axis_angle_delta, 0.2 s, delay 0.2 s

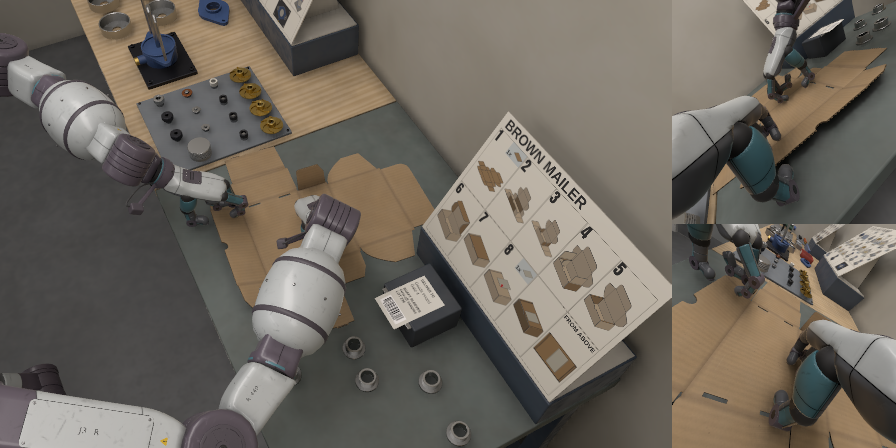R 799 -24 4, 0 0 -100, 21 98 0, 31, tips 24 23 135, 24 93 136, 9 55 93. L 637 114 19, 16 -6 -98, -94 31 -17, 29, tips 24 -24 133, 24 -93 135, 8 -54 93. Base. Camera 488 -785 1201, 26 53 -81, 90 -44 0

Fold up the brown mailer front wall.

right position: -0.3 -0.1 -1.8; rotation: -0.95 0.24 0.18 2.3; gripper: 3.7; thumb: 0.0 0.0 0.0; index: -0.2 1.0 0.6; middle: 0.0 -0.1 -0.1
left position: 0.9 -1.1 -1.2; rotation: 0.04 0.03 1.00 1.0; gripper: 2.9; thumb: 0.0 0.0 0.0; index: 0.0 0.0 0.0; middle: 0.0 0.0 0.0
base: 0.0 0.0 0.0
